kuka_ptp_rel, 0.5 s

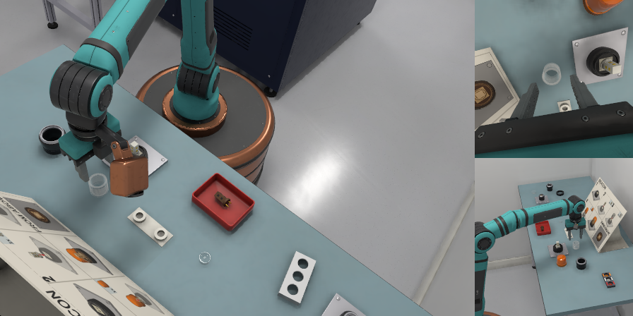R joints -32 10 87 0 83 -69, 658 372 84, -1 0 -100, -98 -18 1, 55. Camera 876 900 854, -49 -38 -78, -74 65 15

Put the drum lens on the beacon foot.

PTP_REL {A1 0.00, A2 0.28, A3 1.21, A4 0.00, A5 -1.50, A6 0.00}
